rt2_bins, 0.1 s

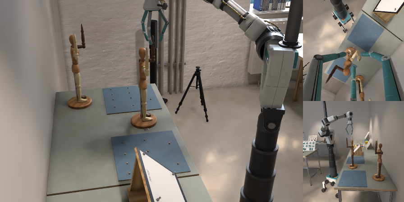R 568 -140 517, -2 2 -100, 91 41 -1, 55, tips 0 -34 199, 29 17 200, -30 17 199. Base. Camera 286 1457 1050, 16 -87 -47, -98 -18 0

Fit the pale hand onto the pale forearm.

0 113 122 129 128 128 128 174 128 128 128 128 128 128 128 128 128 128 128 128
